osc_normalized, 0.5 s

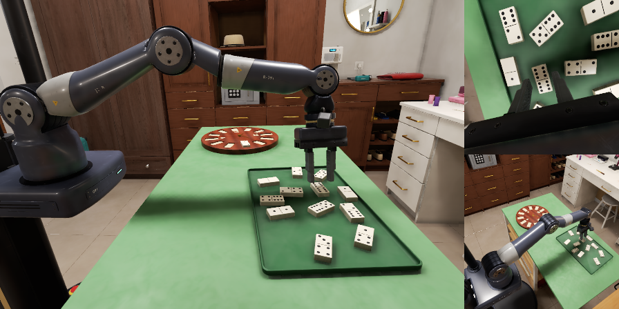R 744 -8 45, 4 -24 -97, -99 -15 0, 37. Base. Camera 583 -564 316, -9 93 -35, 100 8 -4

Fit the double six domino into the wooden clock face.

[0.007, -0.001, -0.120, 0.000, 0.000, 0.000, 0.33, 0.000, 0.000, 0.000]
